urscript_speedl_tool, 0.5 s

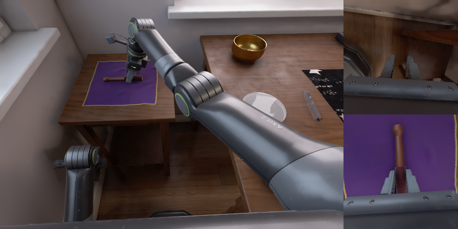R -169 450 531, -38 92 6, -5 -9 99, 22. L -284 656 234, -15 97 20, -4 -21 98, 26. Camera 1173, 0 80 60, 100 0 0

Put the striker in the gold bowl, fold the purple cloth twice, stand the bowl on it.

speedl(in_tool([0.011, 0.004, -0.025, 0.00, 0.00, 0.00]), a=5) # right
rq_move(254) # right
speedl(in_tool([0.005, 0.006, -0.026, 0.00, 0.00, 0.00]), a=5) # left
rq_move(194) # left
